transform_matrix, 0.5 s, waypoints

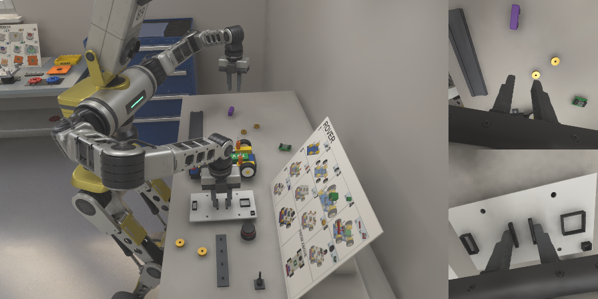R 426 -122 34, 0 -1 -100, 94 34 0, 33. L 330 360 181, 0 0 -100, 100 1 0, 26. Base. Camera 665 -789 753, -26 76 -59, 95 30 -3
right matrix: -0.344 0.939 0.002 0.426 0.939 0.344 -0.008 -0.122 -0.008 -0.001 -1.000 0.034; gripper: 0.033
left matrix: -0.014 1.000 0.002 0.330 1.000 0.014 -0.005 0.360 -0.005 0.002 -1.000 0.181; gripper: 0.026
base: 0.000 0.000 0.000

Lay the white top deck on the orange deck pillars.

right matrix: -0.344 0.939 -0.002 0.425 0.939 0.344 0.004 -0.115 0.004 0.000 -1.000 0.063; gripper: 0.000
left matrix: -0.005 1.000 -0.003 0.330 1.000 0.005 -0.004 0.360 -0.004 -0.003 -1.000 0.182
base: 0.000 0.000 -0.001
